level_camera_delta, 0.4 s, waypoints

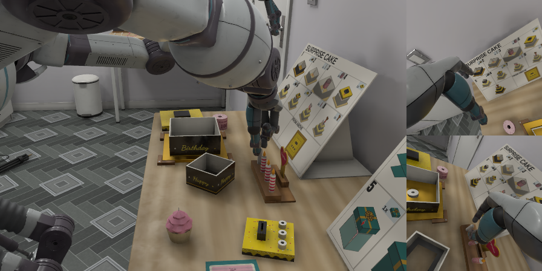R 146 383 815, 0 100 0, 53 0 85, 12, tips 22 35 153, 23 81 155, 8 54 93. L 151 145 1127, 0 100 0, -99 0 -15, 119, tips 21 13 152, 30 -130 154, 6 -130 154. Base. Camera 1239, 0 40 92, 100 0 0

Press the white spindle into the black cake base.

R500519500500500500501t500500500i500501500m500500500 L500500500
